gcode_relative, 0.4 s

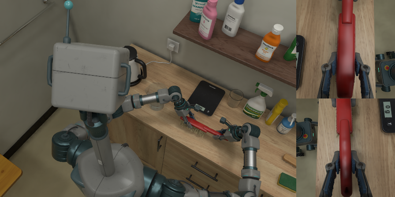R 495 -338 91, 8 56 -83, 99 -13 1, 21. L 514 -187 79, -8 -56 -82, -99 13 1, 34. Base. Camera -232 -259 1400, 50 22 -84, 42 -91 1

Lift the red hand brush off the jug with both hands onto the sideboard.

T1 G91 G1 X0.2 Y0.1 Z-31.9 A0.0 B0.0 C0.0 S0.0
T2 G91 G1 X-0.3 Y0.1 Z-31.9 A0.0 B0.0 C0.0 S25.1
